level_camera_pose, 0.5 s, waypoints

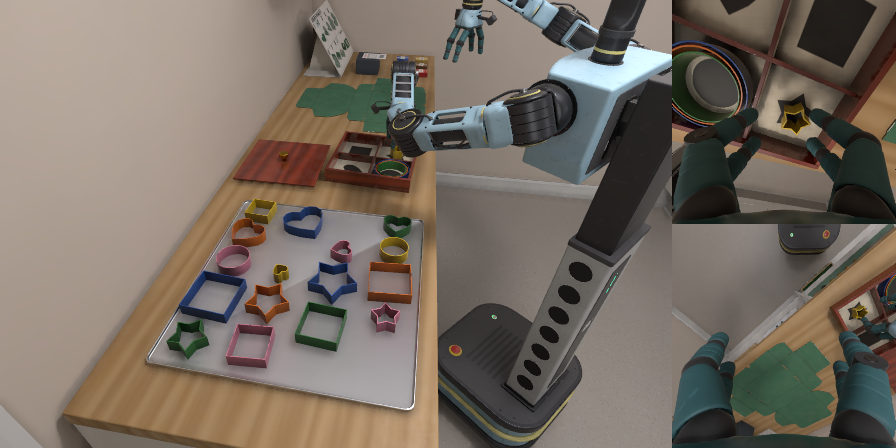R 415 428 1423, 0 100 0, -78 0 -63, 112, tips 19 -66 131, 19 66 131, -19 66 131, -19 -66 131. L 196 653 1253, 0 100 1, -10 -1 99, 53, tips 18 34 131, 19 -35 131, -19 -34 131, -19 34 131. Base. Camera 1589, 0 63 78, 100 0 0
R604607606500600500422500437112t500500500i500500500m500500500r500500500 L549663563500600501490499599053t500500500i500500500m500500500r500500500 B500500500

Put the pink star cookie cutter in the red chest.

R604607605 L529664517500600500494500600054t500501500i500499500
